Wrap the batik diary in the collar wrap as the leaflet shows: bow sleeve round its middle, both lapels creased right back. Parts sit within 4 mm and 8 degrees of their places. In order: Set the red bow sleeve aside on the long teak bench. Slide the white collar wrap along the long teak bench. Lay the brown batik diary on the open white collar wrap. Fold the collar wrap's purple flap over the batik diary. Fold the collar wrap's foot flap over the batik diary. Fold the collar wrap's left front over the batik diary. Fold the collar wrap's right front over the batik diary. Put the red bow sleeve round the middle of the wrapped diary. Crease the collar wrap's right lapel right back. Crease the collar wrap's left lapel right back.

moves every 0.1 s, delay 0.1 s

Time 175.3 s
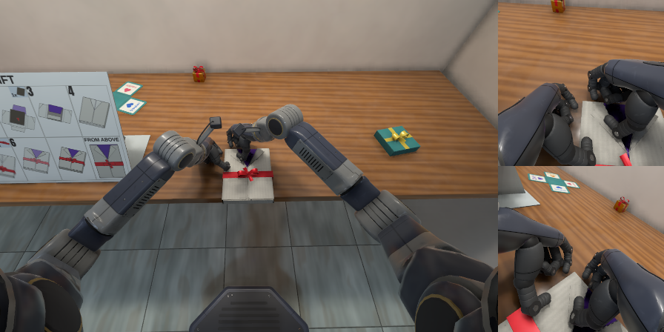C553 R491637364470594485452498588020t511522609i517570608m506544574r490540566l479539559e575611297 L484639358557582504537479410034t514488608i516421608m506456574r490460566l479461560e411616279 E500554

R513468489502502500500t497497502 L491473493503508504500t498499500
R524463479501505499500t506502498 L494469486505515508500t503498500
R539467469500507498500t509504496 L493469477506521511500t504498500
R551474462500508497500t508504496 L490470470507524512500e476478496
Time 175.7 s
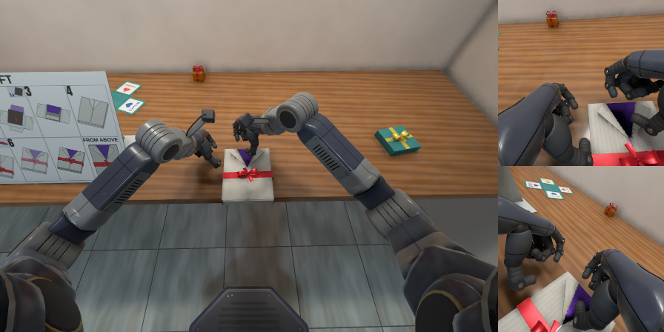C553 R501623356470595488457498590020t513522609i517570608m506544574r490540566l479539559e582611294 L479627353548588499520488403032t514486608i516421608m506456574r490460566l479461560e404609280 E500554

R557480458500509496500t504502497e530511467 L488473465507526512500e474478491
R557484457500509496500e527510464 L488476463506526513500e476479489
R551489461499508496500 L489480466505523511500e480482489
R542493467499506497500 L490485472505518509500e484485489
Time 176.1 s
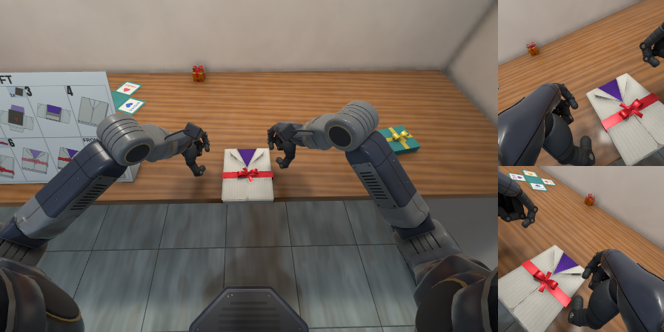C553 R527615338474596494471499596018t517524606i517570608m506544574r490540566l479539559e593616279 L472615336528596494482499402032t516485608i516421608m506456574r490460566l479461560e393601276 E500554

R524497481499503498500 L494493483503511505500
R508499493
L500500500
hold
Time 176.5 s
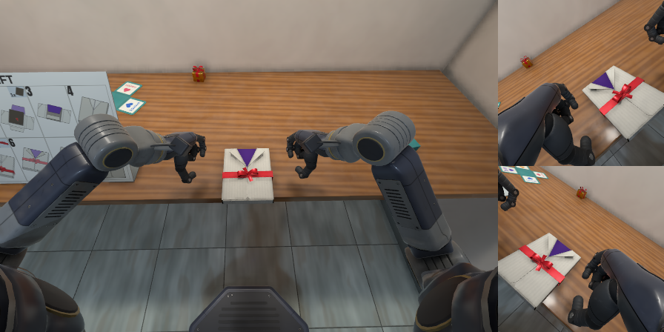C553 R531614335475597493473499596018t517524606i517570608m506544574r490540566l479539559e595617274 L471614334525597494475501403032t516485608i516421608m506456574r490460566l479461560e391599274 E500554

R501500499
hold
hold
L500499499
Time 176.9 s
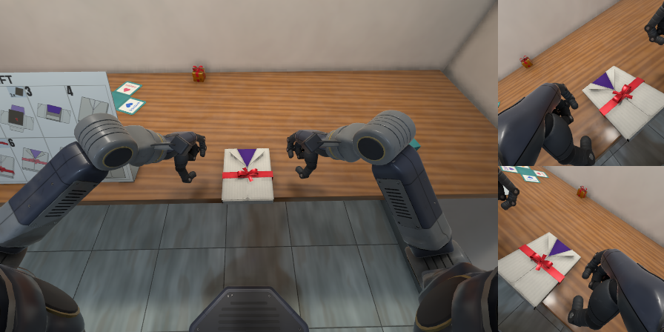C553 R531614335475597493473500596018t517524606i517570608m506544574r490540566l479539559e595617274 L471614334525597494475500403032t516485608i516421608m506456574r490460566l479461560e391598274 E500554

hold
hold
hold
hold
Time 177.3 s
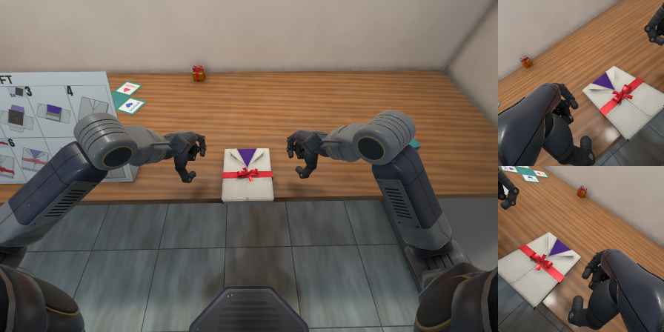C553 R531614335475597493473500596018t517524606i517570608m506544574r490540566l479539559e595617274 L471614334525597494475500403032t516485608i516421608m506456574r490460566l479461560e391598274 E500554

hold
hold
hold
hold
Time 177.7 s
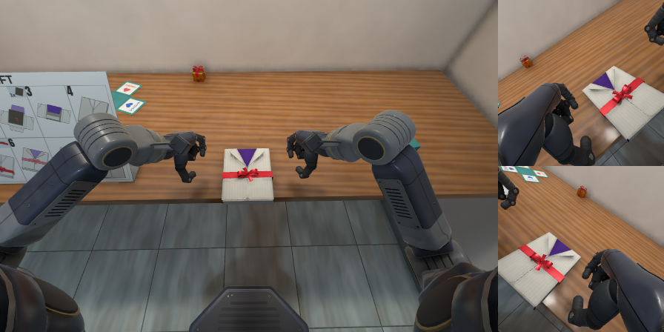C553 R531615335475597493473500596018t517524606i517570608m506544574r490540566l479539559e595617274 L471614334525597494475500403032t516485608i516421608m506456574r490460566l479461560e391598274 E500554

done
